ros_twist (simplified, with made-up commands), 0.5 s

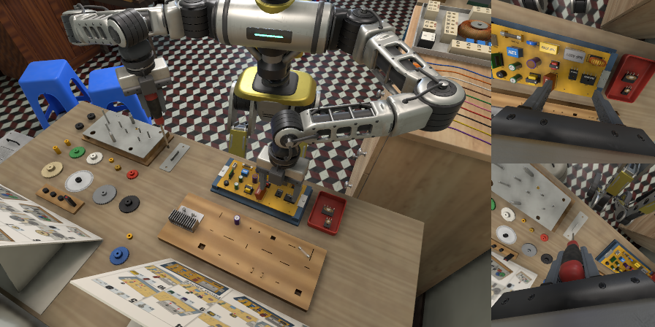R 327 -249 188, 0 0 -100, -61 79 0, 29. L 412 93 52, 3 -1 -100, 21 98 0, 77. Base. Camera 838 124 673, -61 -17 -77, -24 97 -2

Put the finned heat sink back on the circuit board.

right_twist: {linear: {x: 0.000, y: 0.000, z: 0.000}, angular: {x: 0.00, y: 0.00, z: 0.00}}
right_gripper: {position: 0.000}
left_twist: {linear: {x: 0.076, y: -0.138, z: 0.030}, angular: {x: -0.05, y: -0.23, z: 0.00}}
left_gripper: {position: 0.077}
cmd_vel: {linear: {x: 0.000, y: 0.000}, angular: {z: 0.000}}
